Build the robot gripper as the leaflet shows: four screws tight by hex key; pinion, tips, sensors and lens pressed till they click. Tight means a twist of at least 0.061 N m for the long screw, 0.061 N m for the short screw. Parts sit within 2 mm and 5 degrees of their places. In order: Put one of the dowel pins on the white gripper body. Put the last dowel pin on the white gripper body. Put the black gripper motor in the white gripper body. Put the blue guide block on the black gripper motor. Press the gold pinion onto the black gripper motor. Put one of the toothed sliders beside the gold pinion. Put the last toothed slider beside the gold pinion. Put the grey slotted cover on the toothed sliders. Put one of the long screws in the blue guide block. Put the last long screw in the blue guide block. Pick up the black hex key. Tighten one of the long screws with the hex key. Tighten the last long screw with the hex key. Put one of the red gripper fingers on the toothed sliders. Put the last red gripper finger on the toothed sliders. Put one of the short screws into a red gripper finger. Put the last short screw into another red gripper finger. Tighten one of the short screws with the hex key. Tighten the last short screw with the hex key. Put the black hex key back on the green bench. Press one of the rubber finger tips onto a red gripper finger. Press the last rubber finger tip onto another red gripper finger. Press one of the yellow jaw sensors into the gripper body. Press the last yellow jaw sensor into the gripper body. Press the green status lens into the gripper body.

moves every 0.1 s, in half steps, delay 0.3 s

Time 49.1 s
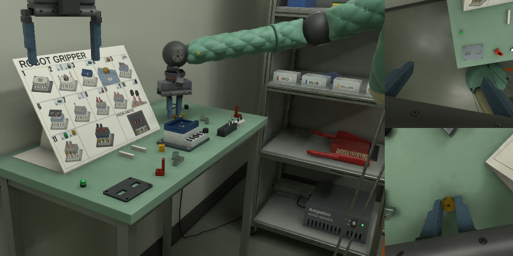C520 R487602574500600500410500457020e611523594 L439537436500600500580500561110e485445323

R521480391498494499500e479514482
R521492391498494499500e474522475
R518496402498496499500
R515500419500496500500
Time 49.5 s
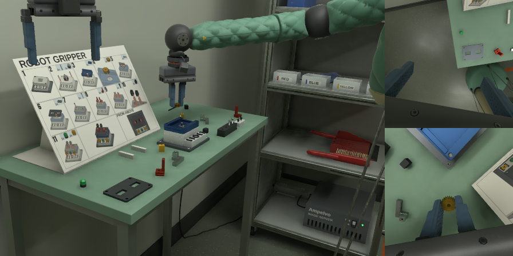C520 R490591556499600500412500453020e610522594 L439537436500600500580500561110e485445323

R513506435
R510512460
R506514482
R504510495
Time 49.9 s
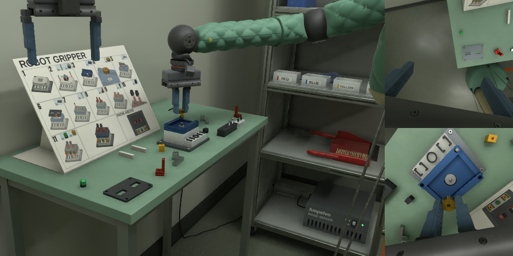C520 R494591535500600500413500450020e607524591 L439538436500600500580500561110e485445323

hold
R503498500
hold
hold
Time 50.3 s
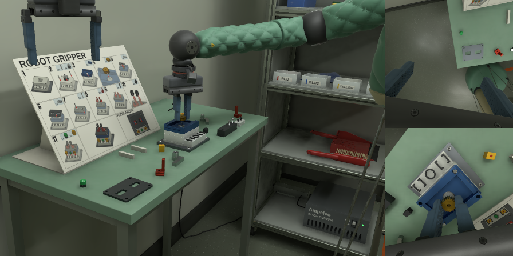C520 R494594532500600500413500450020e607526590 L439537436500600500580500561110e485445323

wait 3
R503498500
R503500500
R503502500498498499500
R503504500
R503504500500500500500
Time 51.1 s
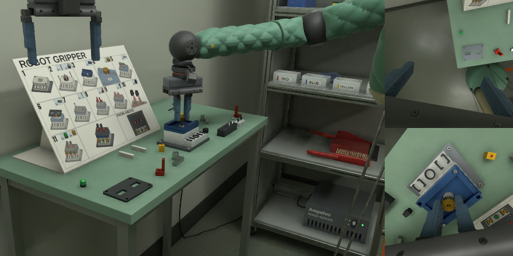C520 R494594532500600500414500450020e607526590 L439537436500600500580500561110e485445323

R503504500
R503506500
R503506500
R503506500
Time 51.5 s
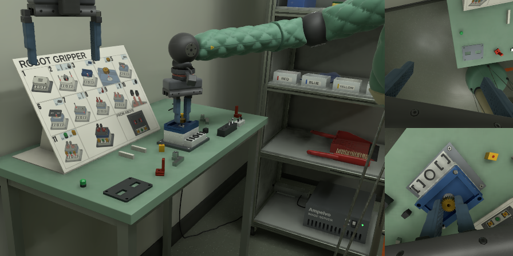C520 R494596532501600500414500449020e607527590 L439537436500600500580500561110e485445323

R503504500
R503502500
hold
hold
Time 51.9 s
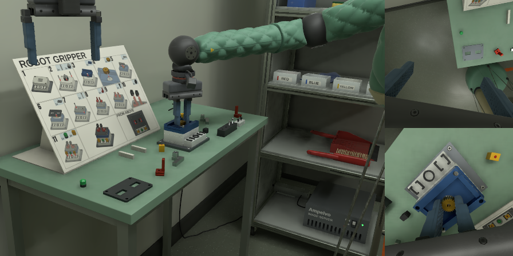C520 R494598532501600500414500449020e607528589 L439537436500600500580500561110e485445323

R503504500
R503508500
R503512500
R504516501
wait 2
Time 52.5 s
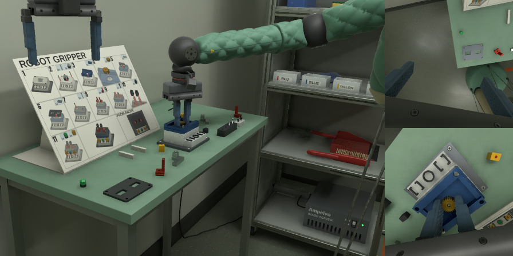C520 R494598532500600500414500449021e607528589 L439537436500600500580500561110e485445323

R503506500
R503500500
R503498500
R503496500
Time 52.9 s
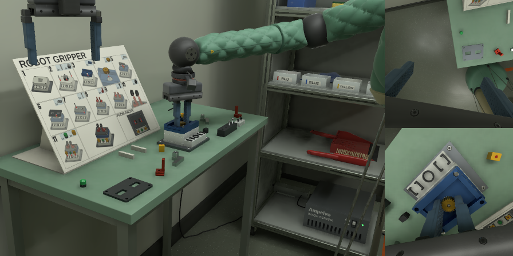C520 R494598532501600500414500449020e607528589 L439538436500600500580500561110e485445323

hold
hold
R503496500500500500510 L504496498500500500460
L504496498500500500460
